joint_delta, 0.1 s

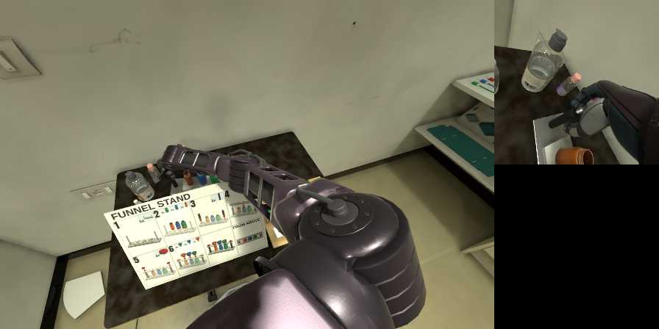R joints 49 18 -57 51 32 -43 29, 641 -124 103, 1 0 -100, 99 10 1, 31, tips 13 18 105, 20 61 105, 6 61 105, -8 34 55, -18 33 49. Torso joints 780. Base. Head -42 52. Camera 107 -52 743, 45 -41 -79, -68 -74 0

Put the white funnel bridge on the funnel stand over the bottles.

R513539513606503415520511t500494500i500506500m499506500r500500501l500500500 B500500500 E500500
